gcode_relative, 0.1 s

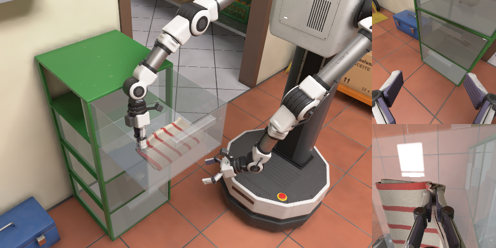R 725 -209 697, 11 24 -96, 0 -97 -24, 7. L 508 -73 498, 55 -70 -45, -79 -61 0, 96. Camera 1257 534 1580, -54 -53 -65, -72 69 4

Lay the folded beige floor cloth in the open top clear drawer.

T1 G91 G1 X-0.5 Y-2.1 Z1.3 A0.0 B0.0 C0.0 S13.7
